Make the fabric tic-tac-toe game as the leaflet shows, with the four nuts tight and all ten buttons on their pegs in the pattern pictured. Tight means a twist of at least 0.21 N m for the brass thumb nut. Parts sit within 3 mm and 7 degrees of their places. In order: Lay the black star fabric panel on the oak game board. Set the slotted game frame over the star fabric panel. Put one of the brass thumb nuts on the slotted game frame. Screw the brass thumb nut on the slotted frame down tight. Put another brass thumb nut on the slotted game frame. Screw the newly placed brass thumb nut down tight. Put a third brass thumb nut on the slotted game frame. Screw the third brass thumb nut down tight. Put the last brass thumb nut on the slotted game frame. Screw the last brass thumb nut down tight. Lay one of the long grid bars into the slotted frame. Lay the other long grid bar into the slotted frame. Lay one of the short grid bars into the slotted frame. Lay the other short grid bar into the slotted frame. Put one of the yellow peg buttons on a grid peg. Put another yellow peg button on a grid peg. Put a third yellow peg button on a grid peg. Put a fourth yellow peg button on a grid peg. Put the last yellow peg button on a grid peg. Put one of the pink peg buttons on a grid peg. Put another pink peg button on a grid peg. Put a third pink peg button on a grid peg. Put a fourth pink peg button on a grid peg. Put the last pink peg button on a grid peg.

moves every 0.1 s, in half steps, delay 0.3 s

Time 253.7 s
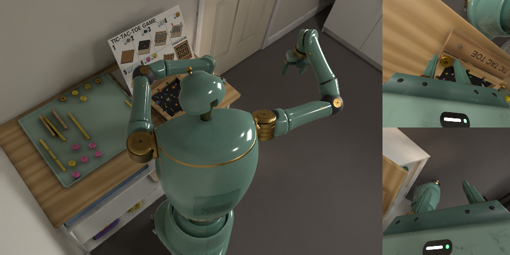C558 R632800517500600500600500506075e657778457 L529835507500600499453499412039e462771481

hold
hold
hold
hold
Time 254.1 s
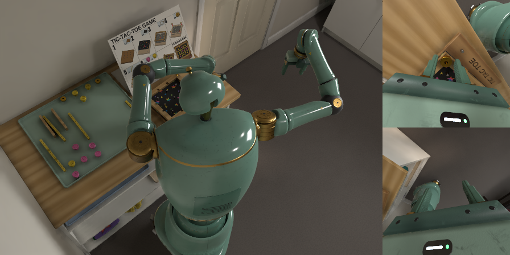C558 R631800517500600500600500506075e657778457 L529835508500600499474499404039e463769481

L500500498
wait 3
L500498500500500500496
hold
L500498498500500500496
hold
L498500500500500500496
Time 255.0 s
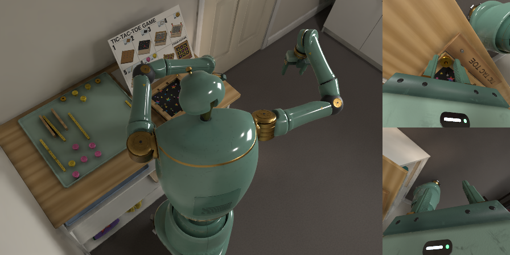C558 R631800517500600500600500506075e657778457 L529835508500600499474499404035e463769481

L498500500
L500500500500500498496
L500498498
L500498498500500500496
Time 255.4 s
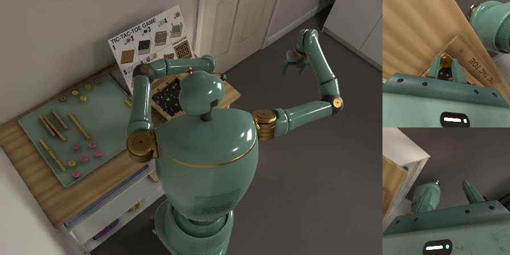C558 R632800517500600500600500506075e657778457 L529835507500600499473499404027e463769481

hold
hold
hold
hold
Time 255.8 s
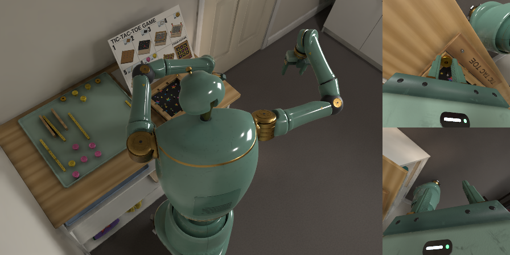C558 R632800517500600500600500506075e657778457 L529835508501600499474499404025e462769481

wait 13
L500498498500518500500
L500498498500550500500
L500498498500572500500
L500498500500580500500
L500498500500582500500
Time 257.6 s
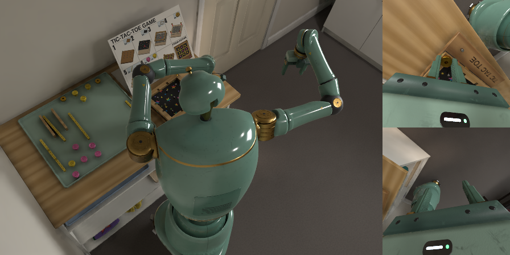C558 R631800517500600500600500506075e657778457 L529835508500600499464499407025e462770481

L500498500500582500500
L498498500500582500500
L498498500500582500500
L498498500500580500500
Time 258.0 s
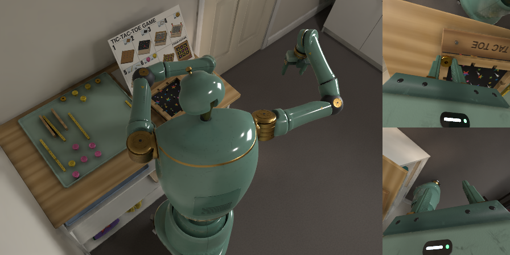C558 R632800517500600500600500506075e657778457 L529835508499600499419499442025e462776481

L498498500500580500500
L498498498500582500500
L498498498500582500500
L500498498500582498500
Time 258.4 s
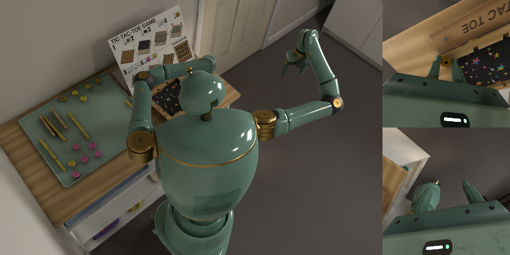C558 R632800517500600500600500506075e657778457 L529836508499600499400499497025e462782481

L500498498500580500500
L500498498500580500500
L500498498500582500500
L500498498500582500500
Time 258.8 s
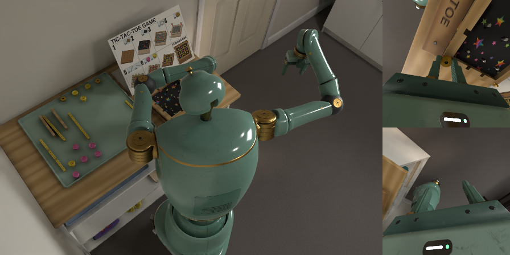C558 R632800517500600500600500506075e657778457 L529836508499600500416499554025e462787481

L500498498500582500500
L500498498500582500500
L500498498500582500500
L500498498500582500500
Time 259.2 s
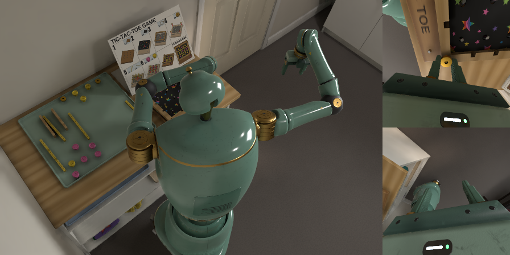C558 R631800517500600500600500506075e657778457 L529836508498600501461499592025e463793480

L500498498500562500500
L500498498500532500500
hold
hold
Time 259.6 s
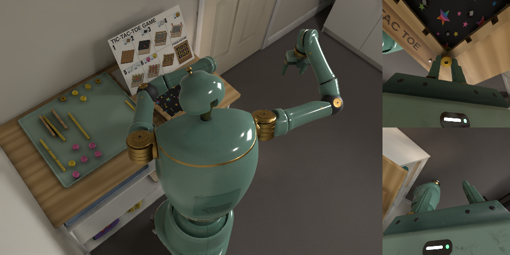C558 R632800517500600500600500506075e657778457 L529836508499600501519499598025e465798479

L500498498500500500514
hold
hold
hold
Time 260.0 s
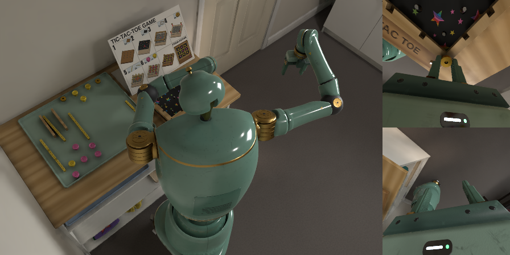C558 R631800517500600500600500506075e657778457 L529836508499600501527499596025e465800479

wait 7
L500500500500486500500
L498500500500462500500
L498498500500444500500
L500498498500436500500
